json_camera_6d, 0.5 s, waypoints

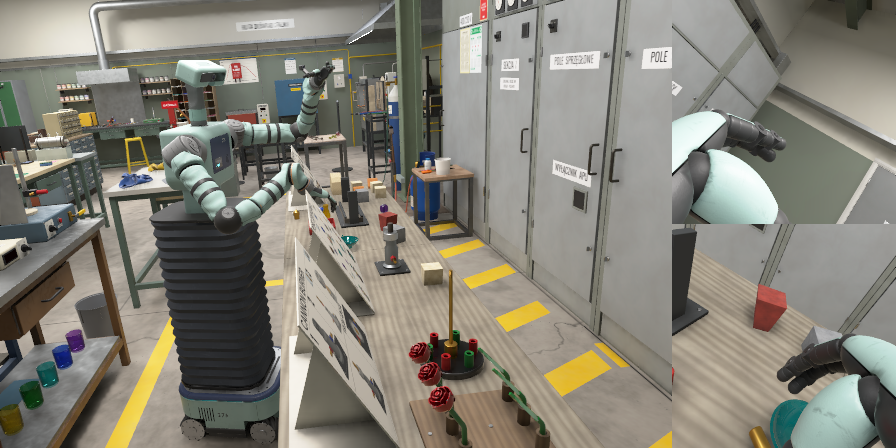R -53 -53 1801, 4 80 60, 99 -11 7, 68, tips 13 -1 104, 20 80 105, 6 79 105. L -71 -564 1753, -33 23 -91, -87 29 39, 81, tips 13 10 103, 20 -89 104, 5 -89 105. Base. Camera 629, -8 -95 -30
{"right": {"position": [-0.053, -0.053, 1.801], "rotation": [-0.123, -0.597, 0.793, 0.992, -0.105, 0.075], "gripper": 0.068, "thumb": [0.013, -0.001, 0.104], "index": [0.020, 0.080, 0.105], "middle": [0.006, 0.079, 0.105]}, "left": {"position": [-0.071, -0.564, 1.753], "rotation": [-0.352, -0.930, -0.103, -0.874, 0.288, 0.391], "gripper": 0.081, "thumb": [0.013, 0.010, 0.103], "index": [0.020, -0.089, 0.104], "middle": [0.005, -0.089, 0.105]}, "base": [0.000, 0.000, 0.000]}

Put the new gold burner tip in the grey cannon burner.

{"right": {"position": [-0.023, 0.000, 1.808], "rotation": [-0.623, -0.168, 0.764, 0.776, -0.252, 0.578], "gripper": 0.068, "thumb": [0.013, 0.000, 0.104], "index": [0.020, 0.080, 0.105], "middle": [0.006, 0.079, 0.105]}, "left": {"position": [-0.071, -0.564, 1.753], "rotation": [-0.352, -0.930, -0.102, -0.874, 0.288, 0.391], "gripper": 0.081, "thumb": [0.013, 0.010, 0.103], "index": [0.020, -0.089, 0.104], "middle": [0.005, -0.089, 0.105]}, "base": [0.000, 0.000, 0.000]}
